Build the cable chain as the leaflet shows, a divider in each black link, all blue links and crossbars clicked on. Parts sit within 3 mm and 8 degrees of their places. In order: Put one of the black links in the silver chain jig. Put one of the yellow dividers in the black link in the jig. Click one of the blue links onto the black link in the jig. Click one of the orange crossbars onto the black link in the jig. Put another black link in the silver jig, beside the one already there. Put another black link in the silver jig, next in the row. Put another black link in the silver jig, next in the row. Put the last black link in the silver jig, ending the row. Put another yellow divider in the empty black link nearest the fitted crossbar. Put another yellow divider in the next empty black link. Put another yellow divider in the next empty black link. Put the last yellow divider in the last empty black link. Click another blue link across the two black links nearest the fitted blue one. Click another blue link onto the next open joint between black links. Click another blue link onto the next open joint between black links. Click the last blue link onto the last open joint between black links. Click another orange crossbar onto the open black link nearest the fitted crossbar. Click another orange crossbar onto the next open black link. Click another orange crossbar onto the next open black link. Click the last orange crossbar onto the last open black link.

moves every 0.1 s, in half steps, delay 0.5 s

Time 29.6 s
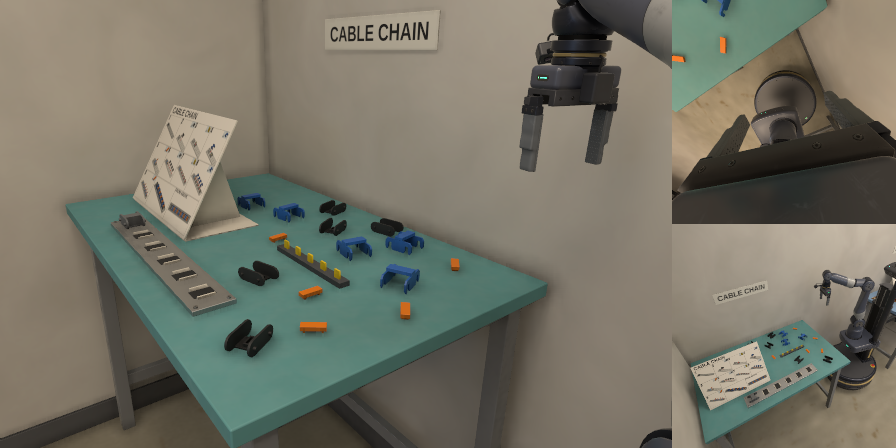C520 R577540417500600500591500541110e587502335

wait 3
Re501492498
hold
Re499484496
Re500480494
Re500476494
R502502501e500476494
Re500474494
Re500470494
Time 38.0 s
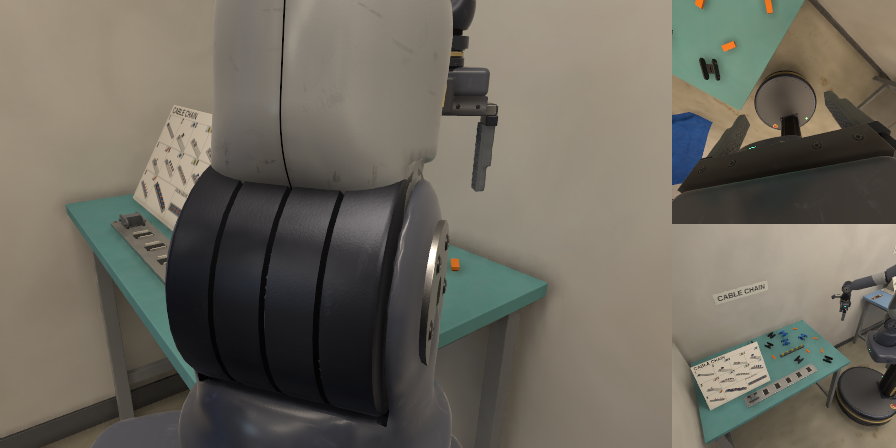C520 R520540385500600500600500496110e495438317

B497572455
B497570457
B497568458
B496566459
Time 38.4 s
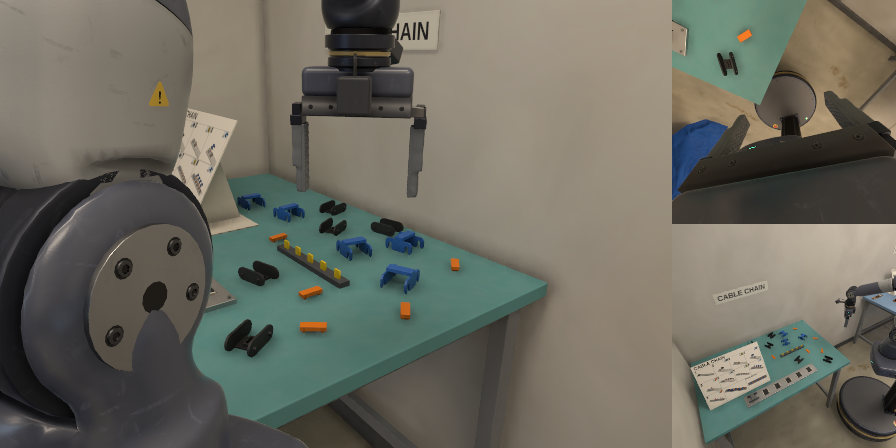C520 R501540381500600500598500482110e467438317

B496564460
B497561462
B497559464
B497554467
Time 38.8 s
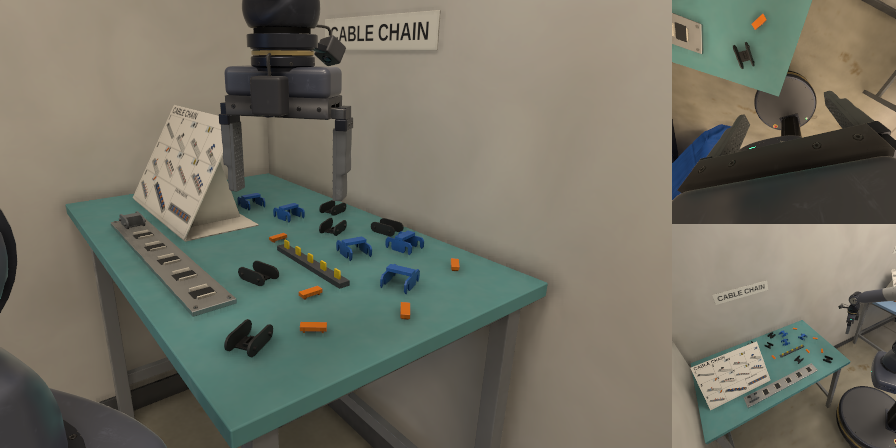C520 R479540380500600500594500467110e440438321

B497551468
B497548470
B497544473
B498539476
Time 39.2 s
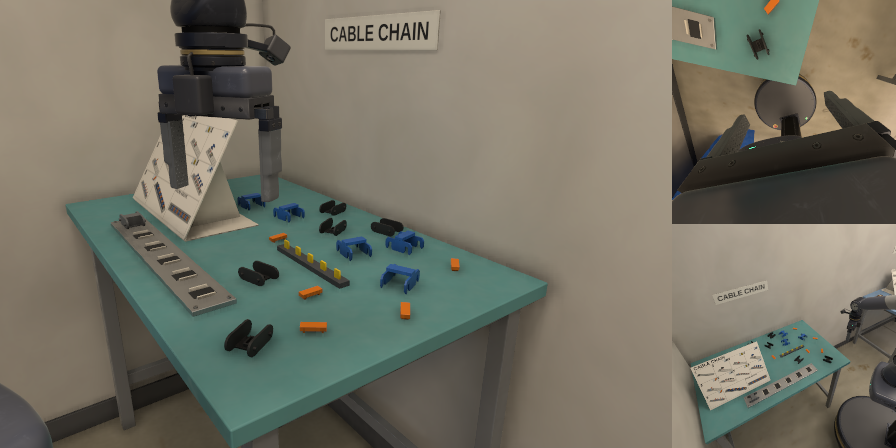C520 R465540381500600500591500458110e416438327

B498535478
B498531480
B498525484
B498521487
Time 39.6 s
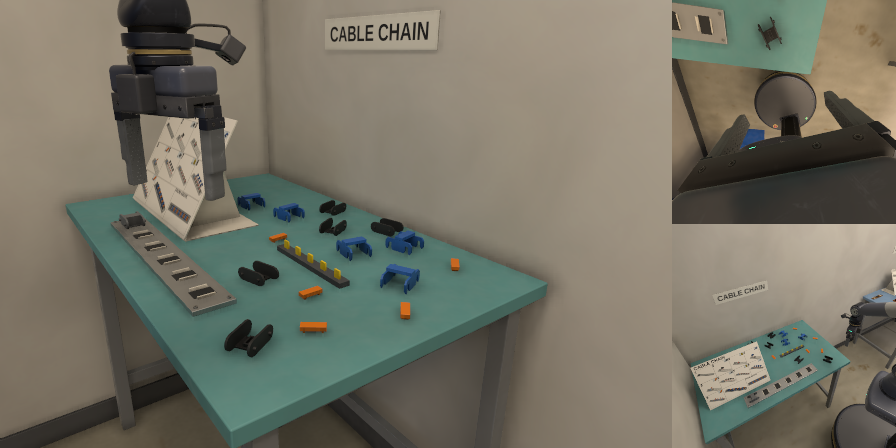C520 R452540383500600500586500450110e399438334

B499516490
B499511493
B499506497
B501503499
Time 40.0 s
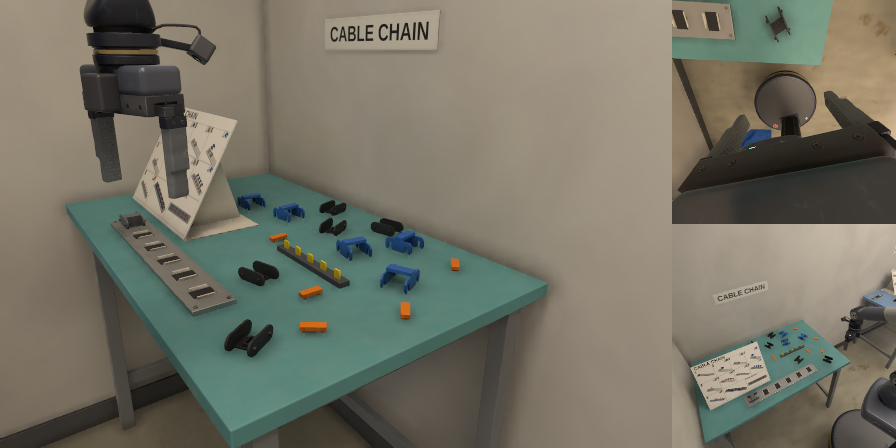C520 R444540385500600500583500444110e388438339

B507504497
B515508493
B522513490
R500500503 B529517487
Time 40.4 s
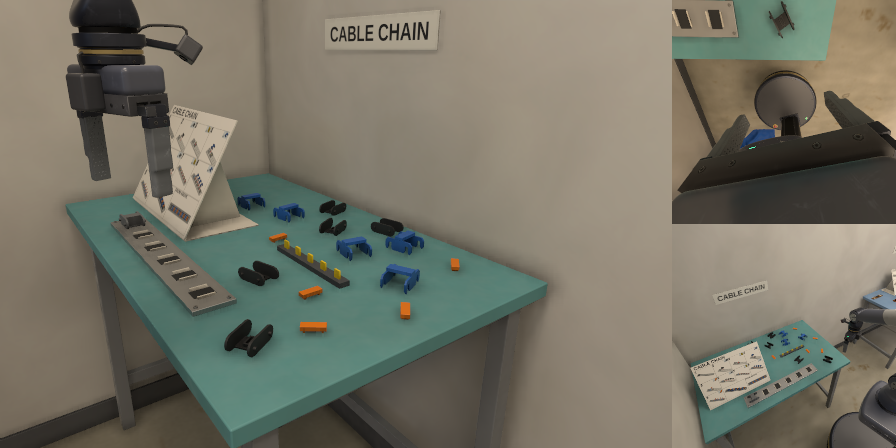C520 R441540386500600500582500443110e383438341

B537521484
B543525481
B548528478
B552530476
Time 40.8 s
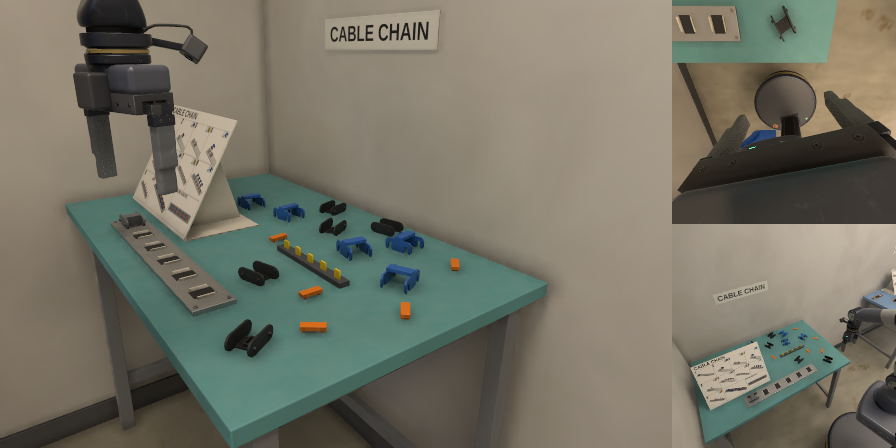C520 R443540391500600500581500441110e384438348

B556531475
B558533474
B559534473
B559534473
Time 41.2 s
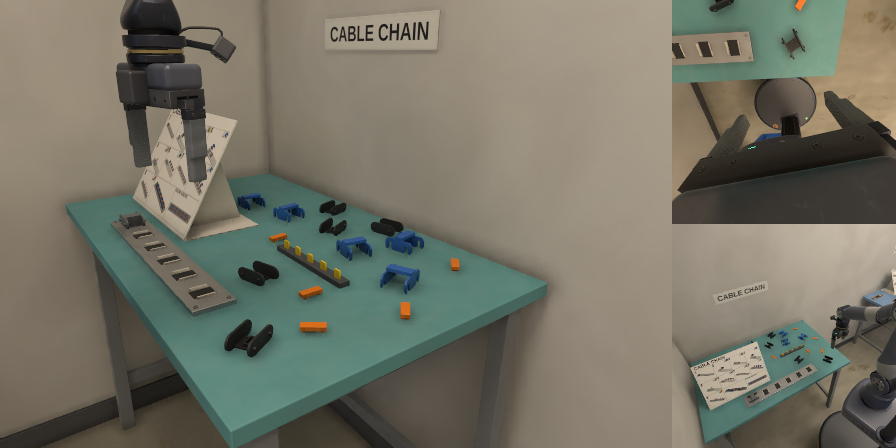C520 R449540408500600500577500437110e388438368

B559534474
B555531476
B552530476
B548528478
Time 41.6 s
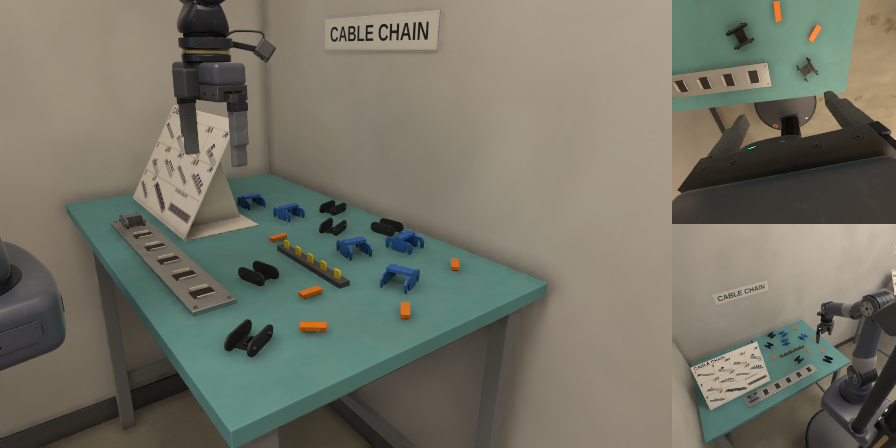C520 R459540430500600500572500431110e395438394

B544525480
B538521483
B530518487
B523514490
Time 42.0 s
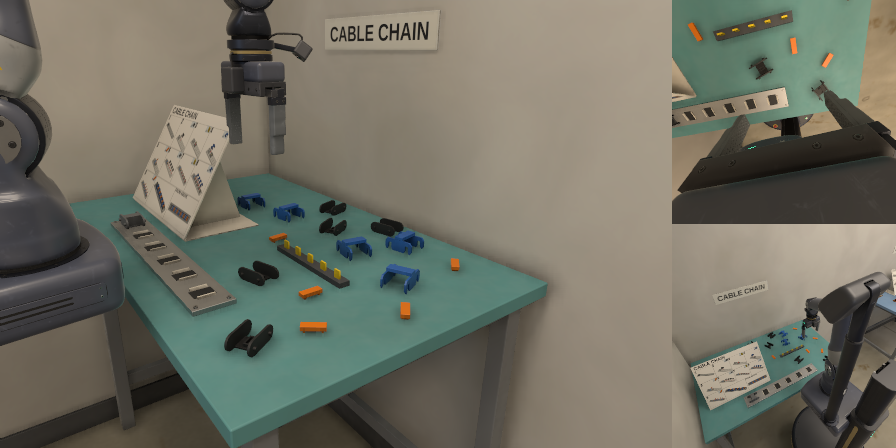C520 R470540450500600500566500425110e404438420

B515509493
hold
hold
hold
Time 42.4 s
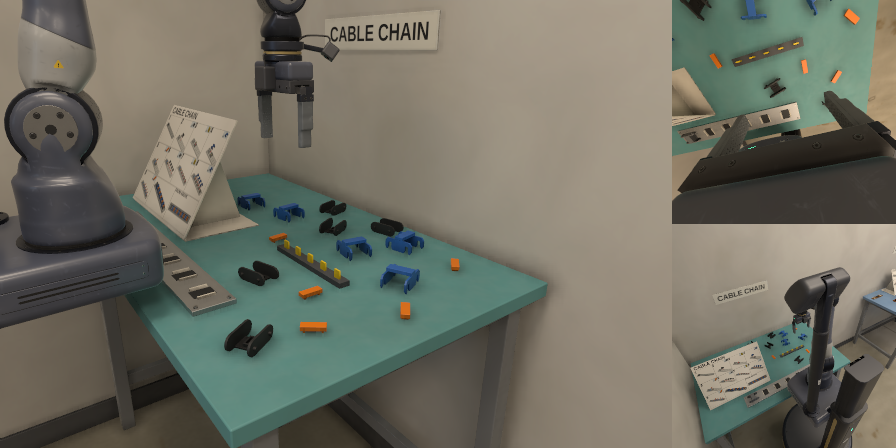C520 R480540466500600500562500422110e411438438

hold
hold
R501504511500500500460
R503510525500498500460
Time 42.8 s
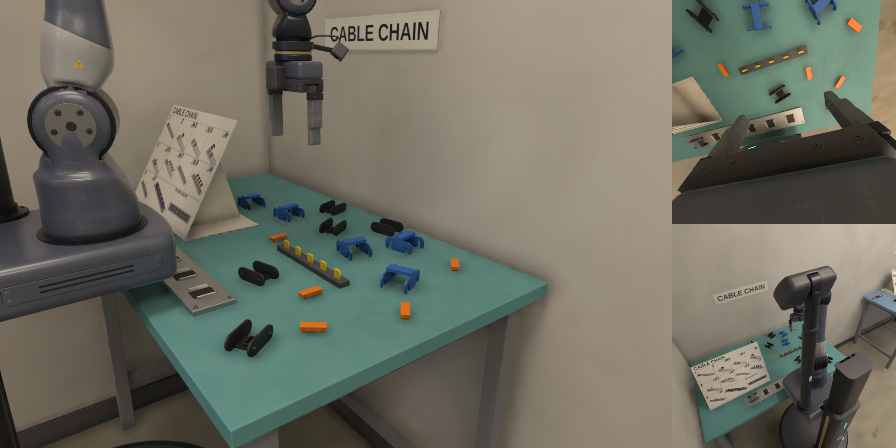C520 R481540467500600500561500421110e413438441

R509518544500496500460
R511524561500494500460
R514530581500492500500
R515534592500492500500
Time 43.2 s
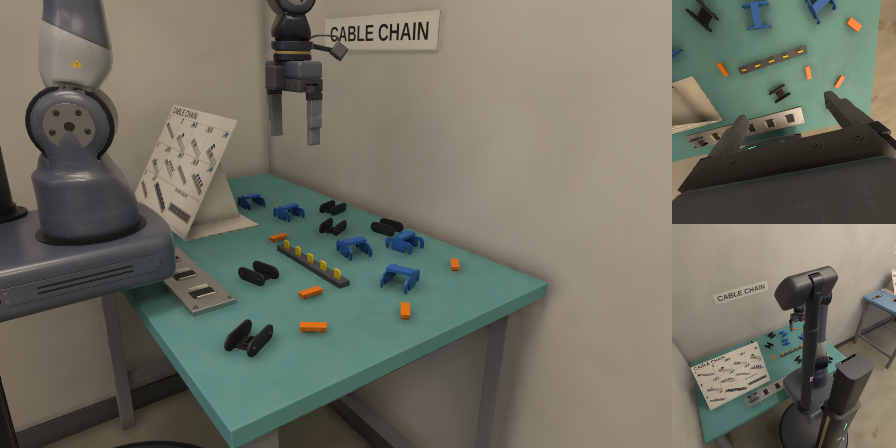C520 R481540468500600500561500421107e413438442

R515536595503492500500
R514536597503492500500
R514536597500492500500
R516536595500492500500
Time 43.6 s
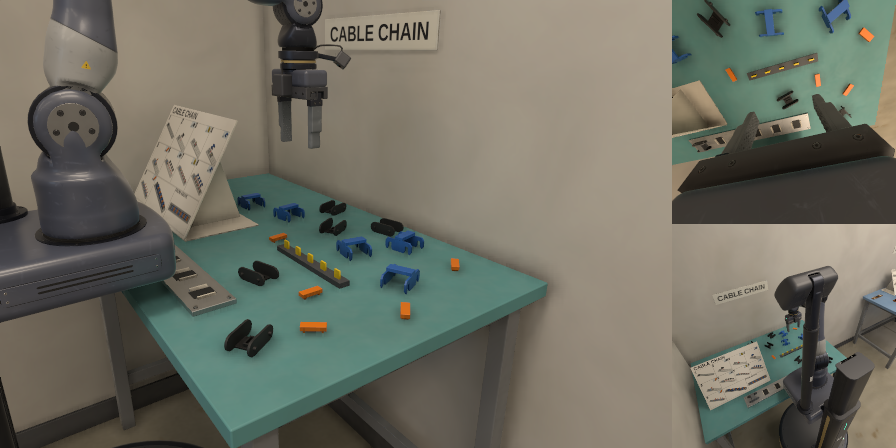C520 R483546481500600499565500424071e421440448

R516536595503492500500
R516534595503492500500
R516534595501492498500
R516536595501492498500
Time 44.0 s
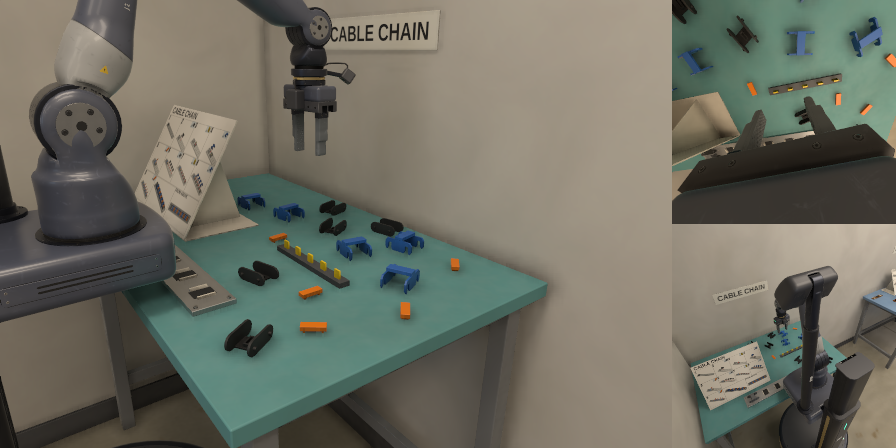C520 R486554503500600499569500428058e432446461

R515536595503492500500
R517536596503492500500
R515534595500492500500
R515536592500492500500
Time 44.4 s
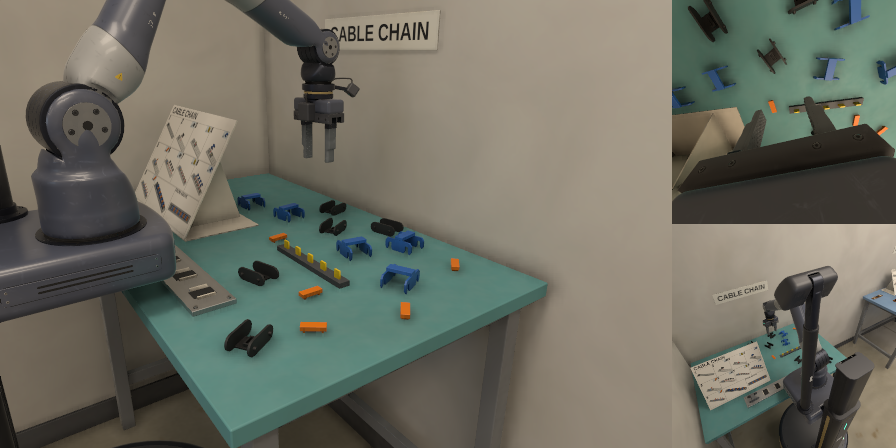C520 R490563527500600499574499433058e440455475

R517542593503492500500
R514546587503492500500
R513558573501494498500
R510566556501496498500
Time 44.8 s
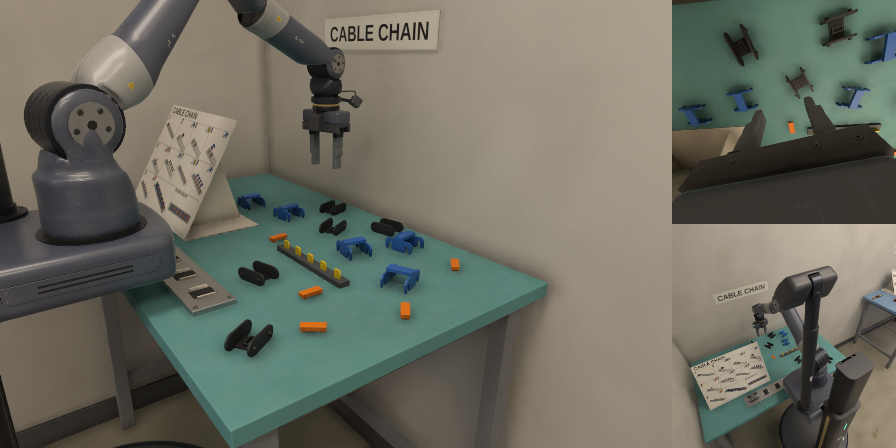C520 R493571549500600499578500438058e446469490

R506562532503496500500
R503550512
R502532501
R501520498
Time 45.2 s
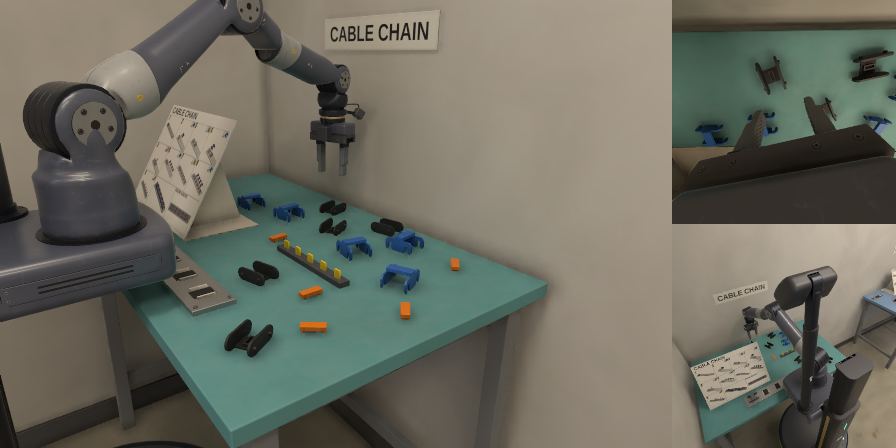C520 R496584567500600499581500442058e450489503

R501508498
R500504497
hold
hold
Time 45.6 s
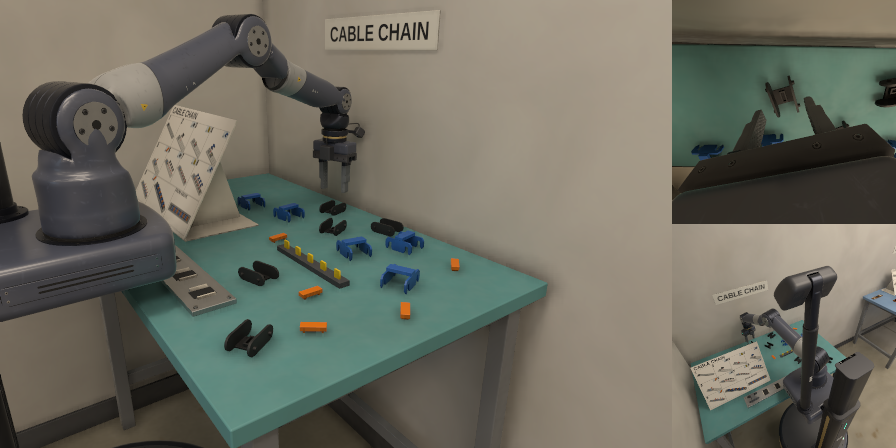C520 R496593570500600500582500443058e452499507

hold
hold
hold
hold
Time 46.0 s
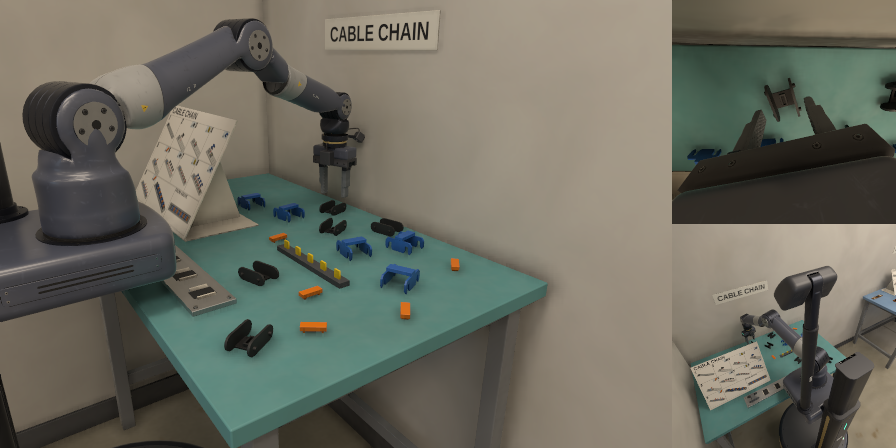C520 R496595570500600500582500443058e452500507

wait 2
R498496496
hold
R500498497
hold
R500500497
R497512498
R495528496
R495540496
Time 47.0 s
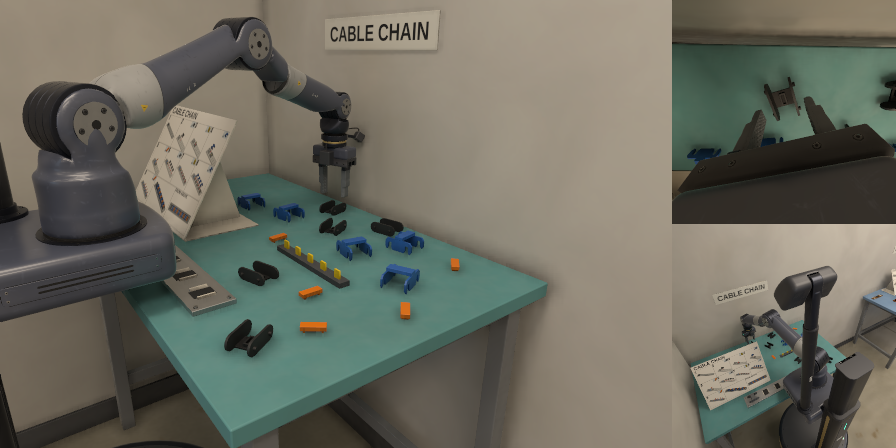C520 R496595570500600500582500443058e452500507

R498540499
R500528497
R501512498
hold
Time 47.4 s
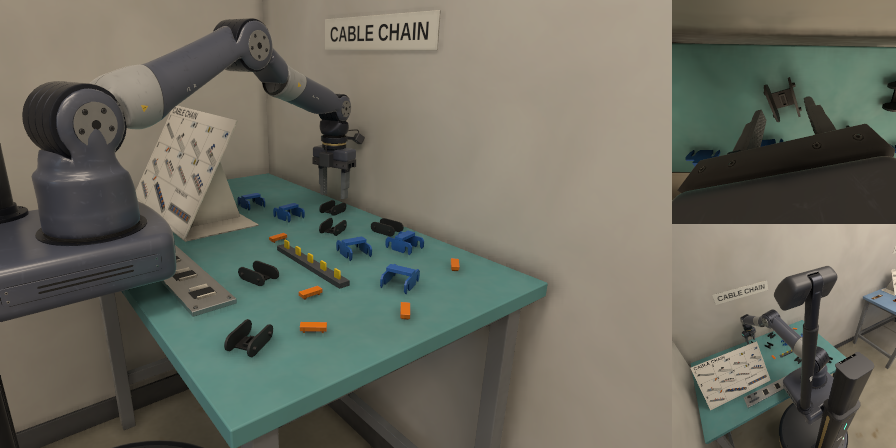C520 R496598570500600500582500443058e452501507

hold
R500498497500500500460
R500498497500500500460
R500498497500500500460
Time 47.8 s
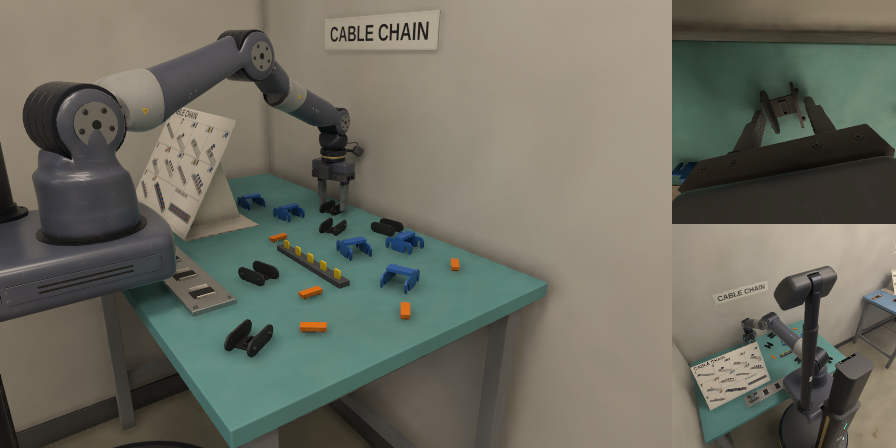C520 R496605570500600500582500443058e453505508

R500498497500500500460
R500496497500500500490
R498488499500500500490
R498474499500500500490
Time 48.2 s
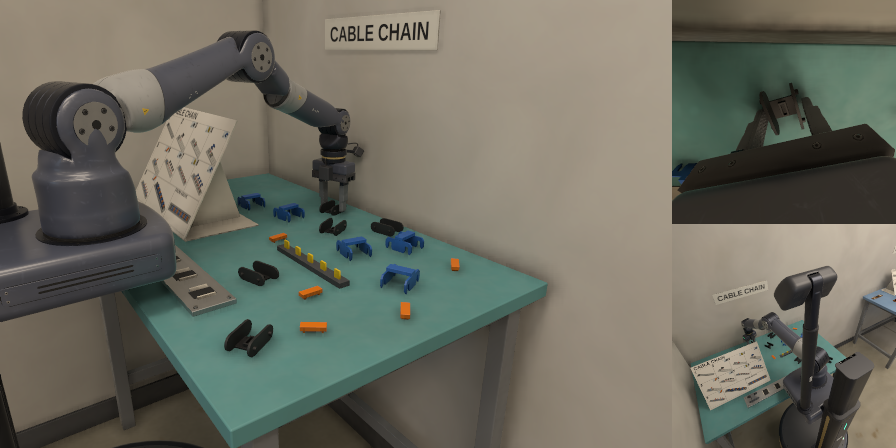C520 R496605570500600500582500443043e453506508

R500458497
R499446494
R492432484500508500500
R483418472500516500500
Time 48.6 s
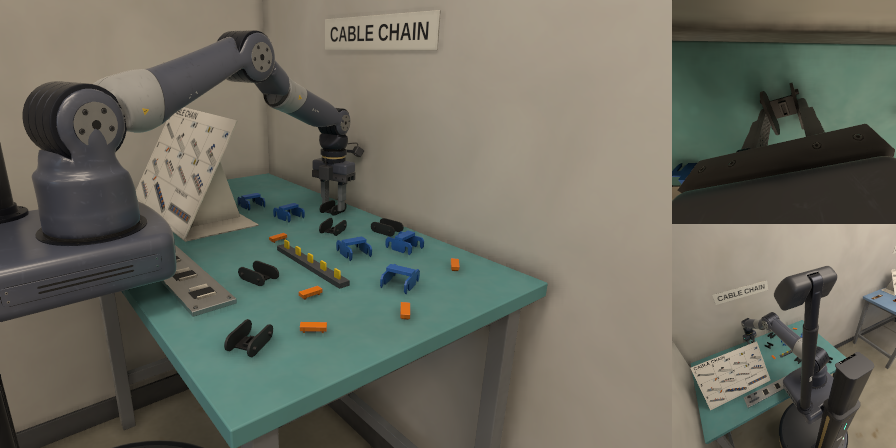C520 R496603570500600500582500443041e453505508

R472418454499524502500
R462426438499530502500
R455432428499532502500
R451438422498534503500
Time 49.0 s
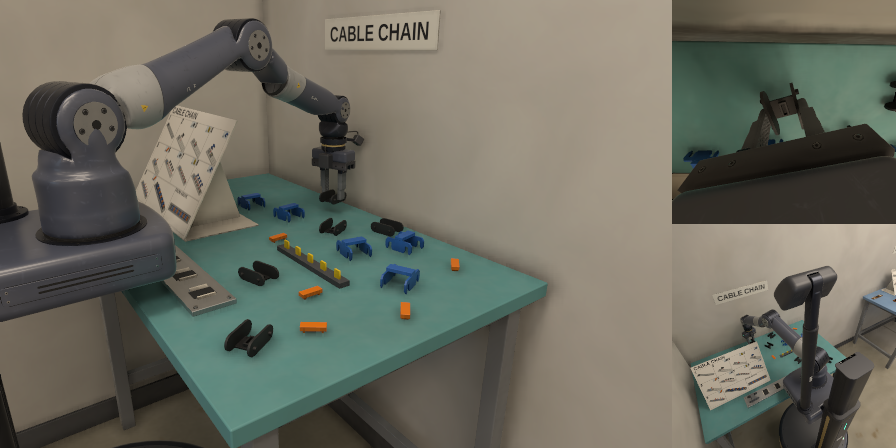C520 R495593569500600500581500441041e451496506

R447444421498536503500
R444448422496536502500
R440452424496536502500
R436456426499536502500
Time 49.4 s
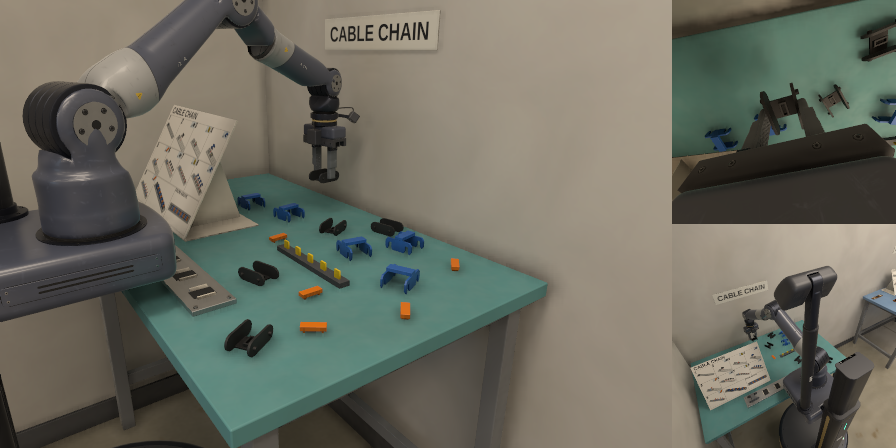C520 R488576557500600500567500425041e445475496

R433464429499536502500
R431468432496536502500
R431470435496536502500
R430472434497536500500
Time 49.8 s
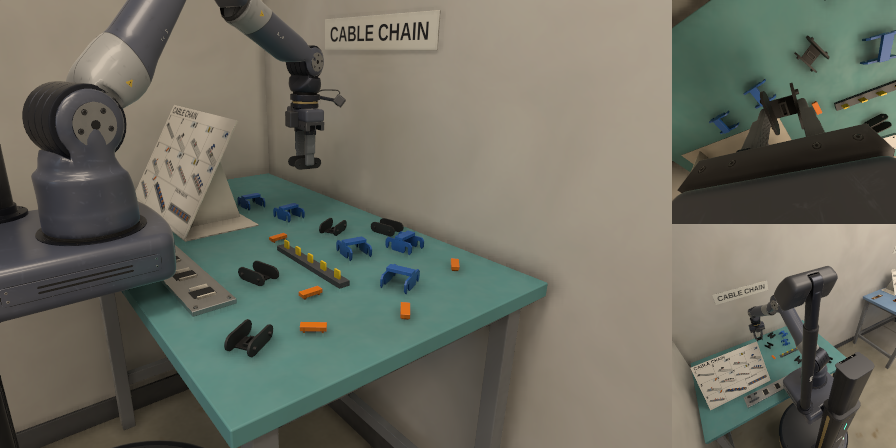C520 R474564538498600498541499409041e436458484

R431472435497534500500
R430474437496534502500
R425482440496536502500
R420494449496536502500
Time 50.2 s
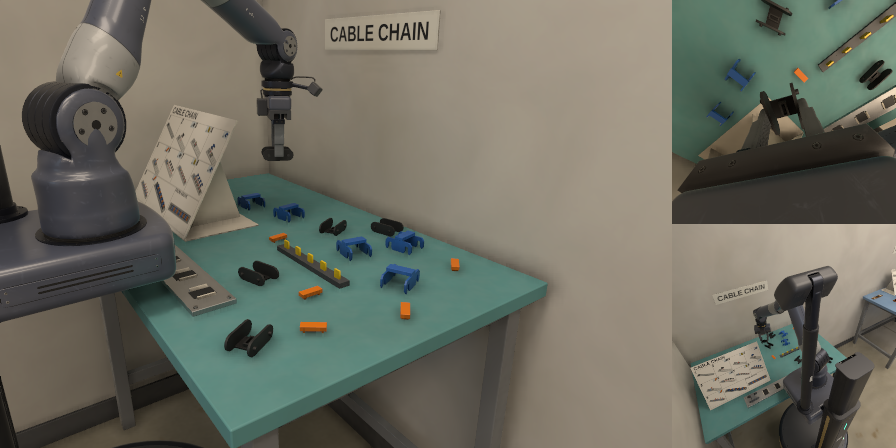C520 R461558525497600498517498402041e425447471

R417512467497536500500
R411528482497536500500
R411542498498534503500
R411554510498534503500
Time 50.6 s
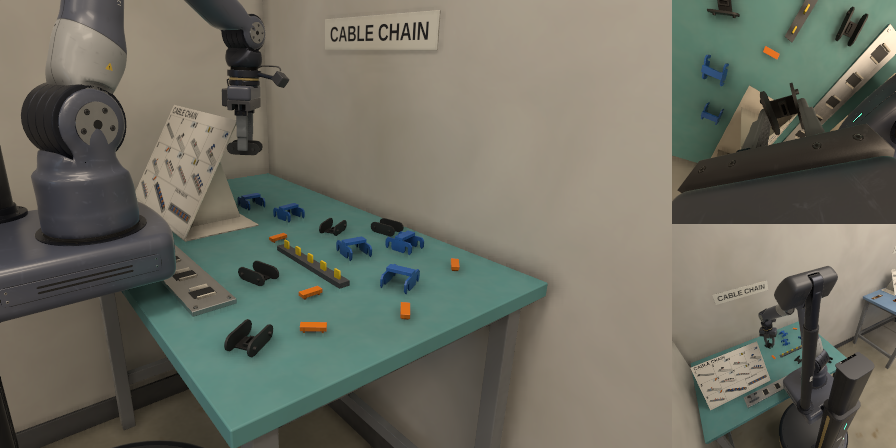C520 R443552510496600497487496401041e413440457

R415562518497534500500
R417562520497534500500
R414564520499534502500
R417562520499534502500
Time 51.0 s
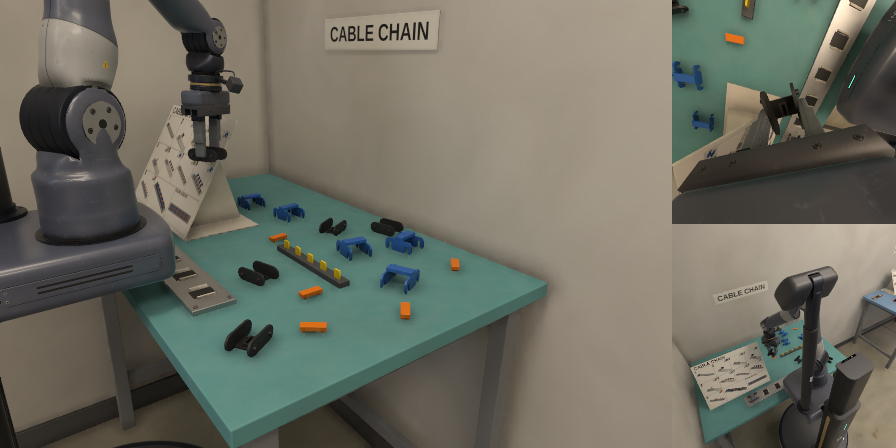C520 R426558506495600496464494407041e408439453

R420564519499534502500
R423566519499532502500
R435568516497526500500
R456566512499520502500
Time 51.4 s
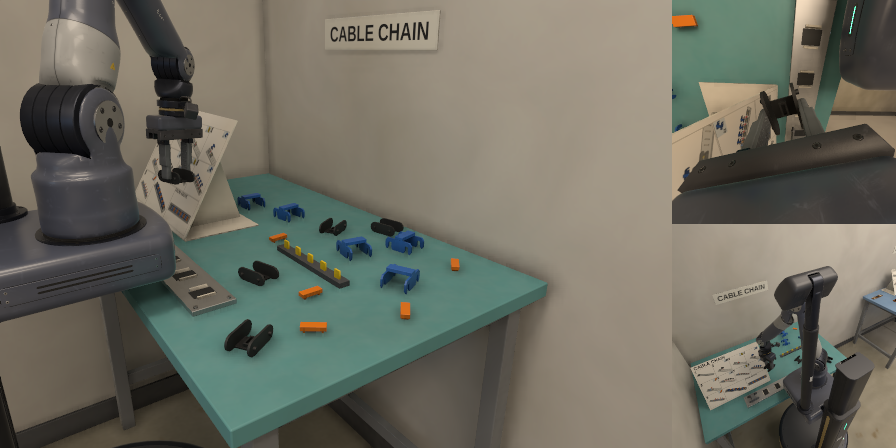C520 R407572510494600494441492420041e405442467

R477556507502512501500
R493542502
R500528500
R503520500
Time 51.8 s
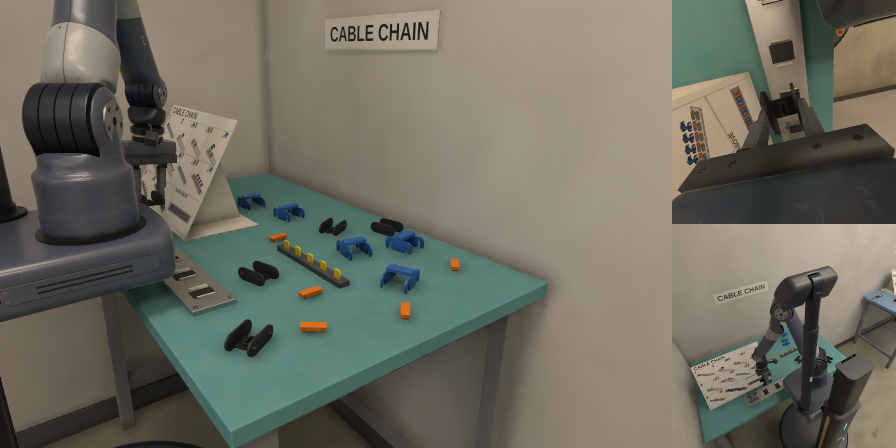C520 R391586514493600494424491435041e398450484

R501514498
R501508498
hold
hold
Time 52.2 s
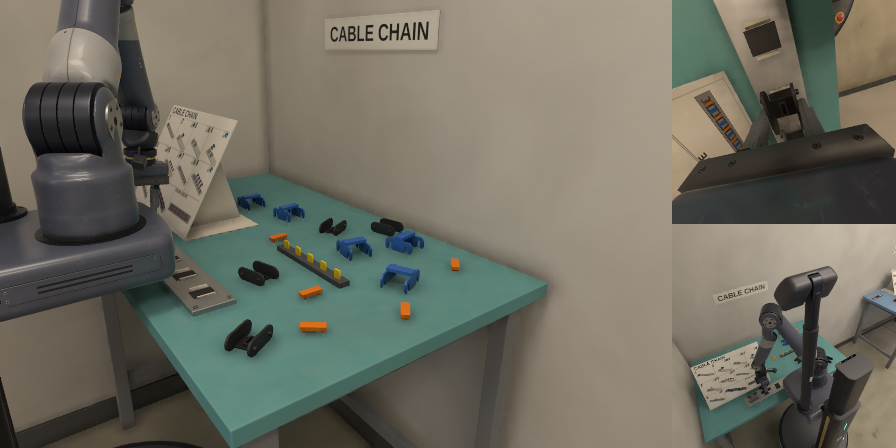C520 R387596515493600494421491440041e395457493

hold
hold
hold
hold
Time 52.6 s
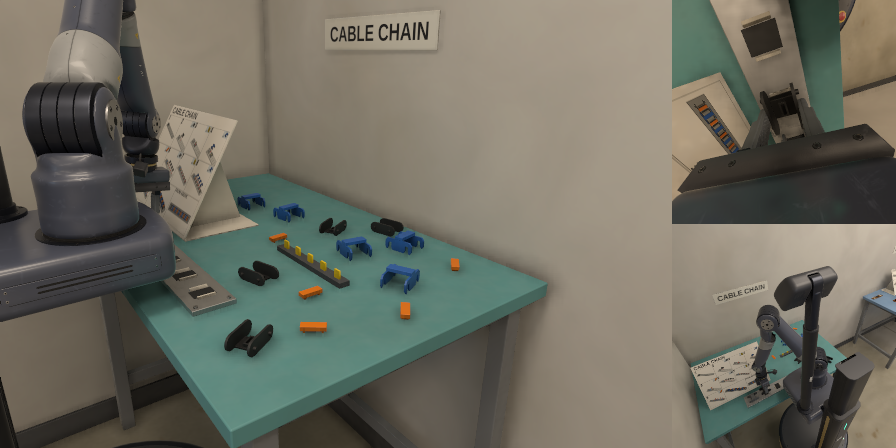C520 R388599515492600495421491439041e395458495

hold
R500500500
hold
R501500498
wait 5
R501504498
R502508497
R502508497
R501508498
R498506496
R496504495
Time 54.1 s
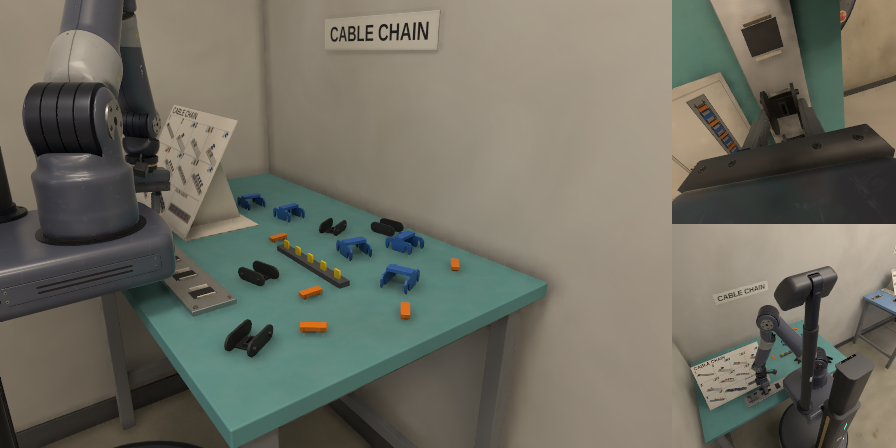C520 R388599515492600495421491439041e395459496

R496502495506500492500
R498504496511500486500
R500504497509500489500
hold
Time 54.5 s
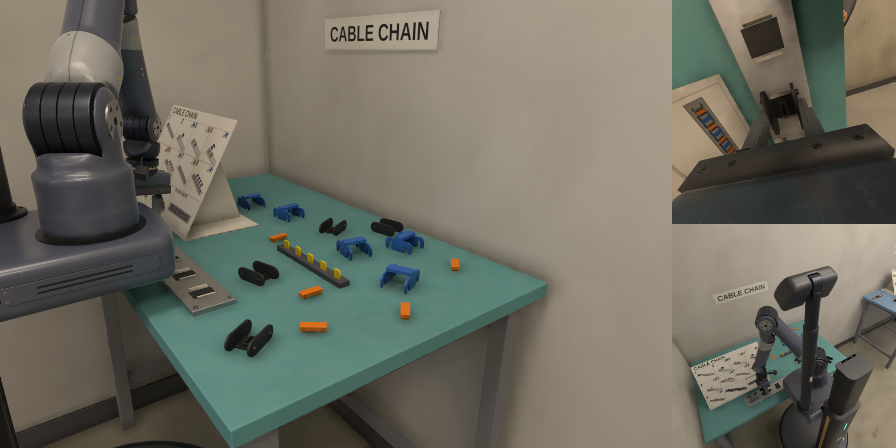C520 R388601515493600494421491439041e395460497

R503502500
hold
hold
R501500498
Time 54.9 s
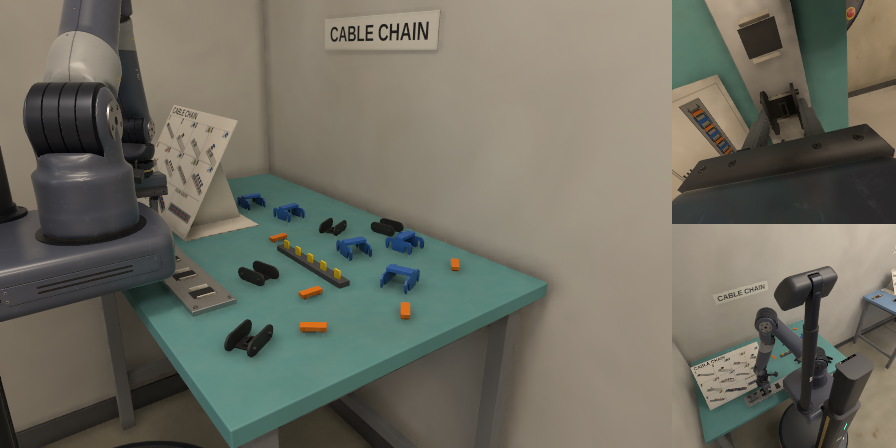C520 R387602514499600500421499439041e391460497

R501498498500500500516
hold
hold
hold
R500498500
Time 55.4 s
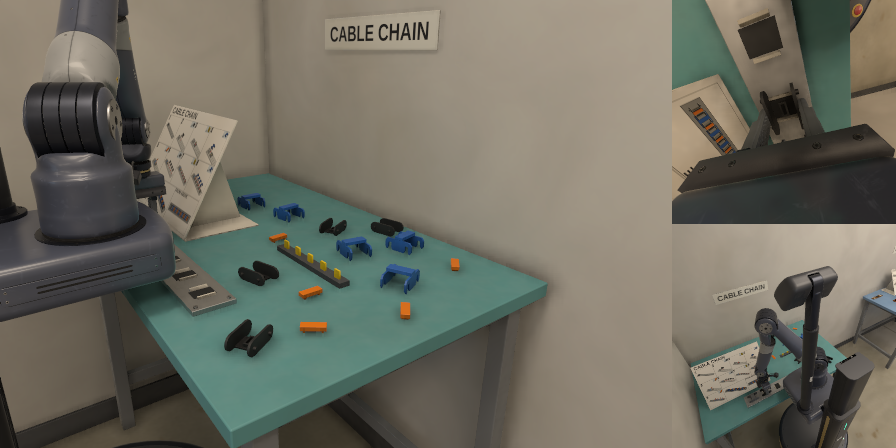C520 R387602514500600500421500439041e391460497

R500490500
R501478498
R502468497
R504458498500498500472
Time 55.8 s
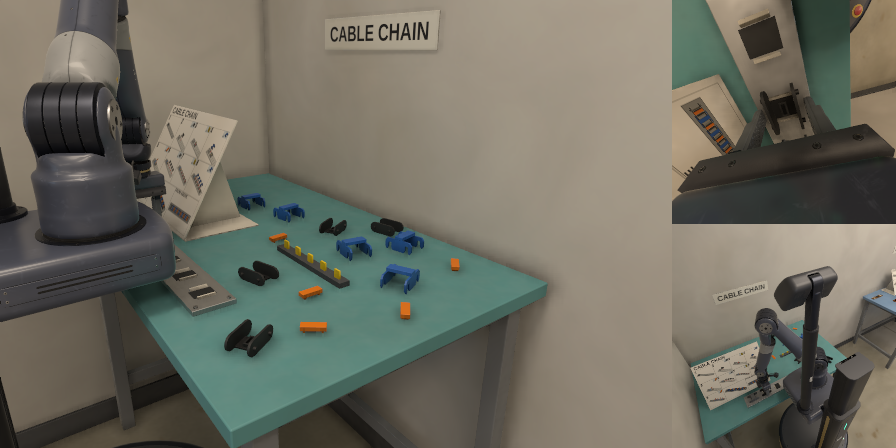C520 R387602514500600500421500439057e391460497

R515442497500490500500
R530428493500482500500
R550420488500474500500
R567418485500466500500
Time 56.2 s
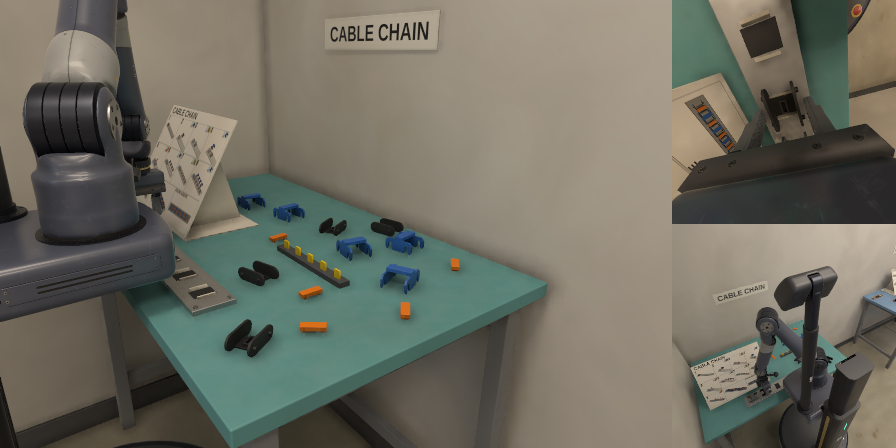C520 R387599514500600500421500439057e392457493

R573424483498464499500
R576430483498464499500
R579444480500462500500
R579460475500462500500
